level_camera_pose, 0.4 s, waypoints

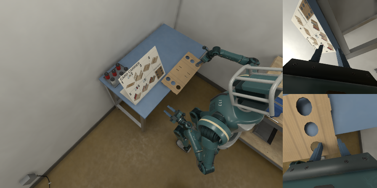R 556 1115 874, -26 94 22, 65 0 76, 48. L 197 1125 387, -74 -1 68, -46 74 -49, 45. Base. Camera 1975, -1 90 43, 100 2 0
R639779469474594522565500576048 L549781347426499568454574451045 B500500500

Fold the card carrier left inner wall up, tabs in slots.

R621779448474594523566500575043
